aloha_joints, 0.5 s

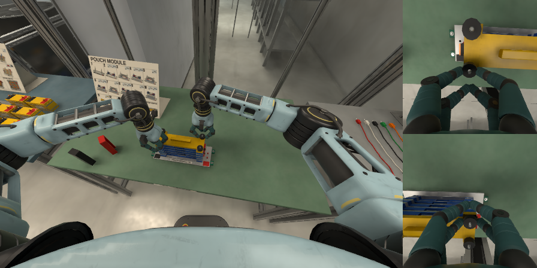R joints 75 14 -82 83 -106 92 -16, 480 -5 136, 0 0 -100, -12 -99 0, 0, tips 18 -6 132, 19 6 132, -19 20 131, -19 -19 131. L joints 75 55 -85 118 -101 88 -34, 412 190 136, 0 0 -100, -12 -99 0, 17, tips 18 16 129, 19 -17 130, -19 -5 130, -19 4 131. Torso joints 783. Base. Head 0 54. Camera 127 1 623, 58 0 -82, 0 -100 0
[1.310, 0.963, -1.486, 2.058, -1.767, 1.529, -0.599, 0.15, 0.018, 0.016, 0.129, 0.019, -0.017, 0.130, -0.019, -0.005, 0.130, -0.019, 0.004, 0.131, 1.302, 0.243, -1.426, 1.443, -1.844, 1.613, -0.278, 0.00, 0.018, -0.006, 0.132, 0.019, 0.006, 0.132, -0.019, 0.020, 0.131, -0.019, -0.019, 0.131, 0.783, 0.000, 0.000, 0.000, 0.002, 0.950]

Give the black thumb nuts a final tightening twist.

[1.317, 0.974, -1.492, 2.045, -1.759, 1.524, -0.897, 0.02, 0.018, -0.010, 0.115, 0.019, 0.023, 0.104, -0.019, 0.031, 0.099, -0.019, -0.034, 0.098, 1.288, 0.251, -1.408, 1.445, -1.856, 1.626, -0.009, 0.00, 0.018, 0.022, 0.112, 0.019, -0.035, 0.097, -0.019, -0.022, 0.104, -0.019, 0.022, 0.104, 0.783, 0.000, 0.000, 0.000, 0.002, 0.950]
